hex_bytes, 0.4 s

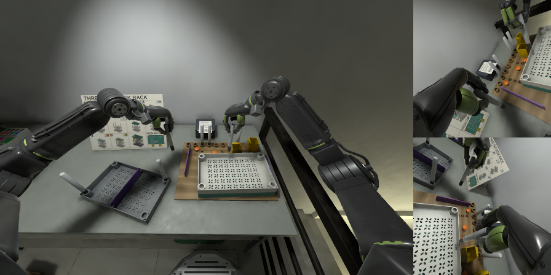R 108 368 439, 0 100 1, -84 0 54, 8, tips 15 34 124, 25 57 125, 6 58 125, -10 43 56, -22 42 51. L -165 370 439, 9 99 11, -60 14 -79, 8, tips 15 -34 124, 24 -56 124, 6 -59 125, -10 -43 56, -22 -42 51. Base. Head 0 43. Camera 595, 0 68 73, 100 0 0

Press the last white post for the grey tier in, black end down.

85F7B68077FB819747FFF8027D68107FA81780B80082380E8008008008008008007F38BE7E97FC7E7803FFF8087EB7F47FC7ED7FE7F980C7FE800800800800800800800800800800800
